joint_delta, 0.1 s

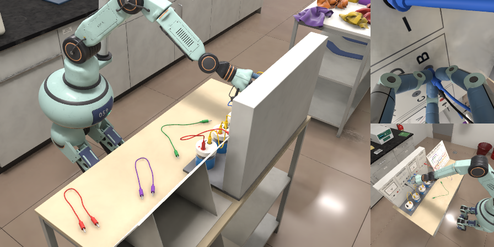R joints -4 31 88 145 21 82, 750 100 219, 89 26 -37, -44 72 -54, 7, tips 0 -8 143, 12 7 145, -10 6 145. Torso joints 205. Base. Camera 1028 -1092 984, -37 70 -61, 88 48 2

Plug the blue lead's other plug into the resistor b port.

R501511481487494514499t500510494i475488483m525489483 B500500500
